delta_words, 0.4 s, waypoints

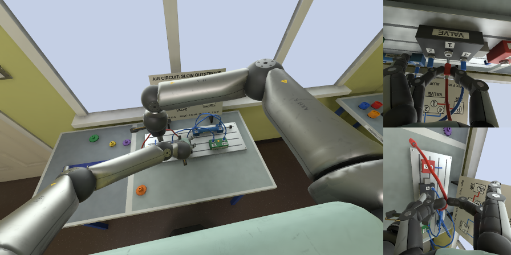R -158 558 429, -20 85 49, -32 -53 79, 0, tips 0 -11 130, 23 87 141, 0 7 132, -23 82 143. L -62 737 466, -9 77 64, -98 3 -18, 7, tips 0 14 144, 23 -79 144, 0 -11 146, -23 -78 145. Base. Camera 838, 0 79 62, 100 0 0

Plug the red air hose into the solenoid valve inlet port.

R down 3 near 1 tipaway 0 open 1t500504497i500504497m500493495r500500500 L right 1 down 4 tipaway 0 close 7t500474485i500500500m500540471r500500500 B500500500
